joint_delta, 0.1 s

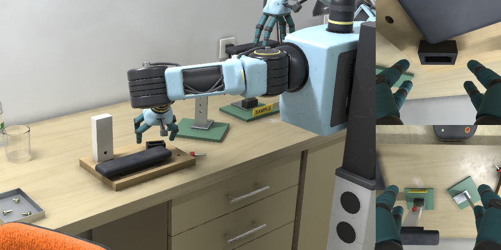R joints 98 45 -67 108 -74 115 158, 407 -167 331, 0 0 -100, 0 100 0, 112, tips 19 -66 131, 19 66 131, -19 66 131, -19 -66 131. L joints 86 70 -106 118 -119 45 123, 505 234 76, 48 -23 -85, 43 90 0, 84, tips 19 50 131, 19 -50 131, -19 -50 131, -19 50 131. Torso joints 655. Base. Camera -780 1202 752, 70 -60 -37, -64 -76 2

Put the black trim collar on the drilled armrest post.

L475487493481473476513501t500500500i500499500m500499500r500500500 B500500500
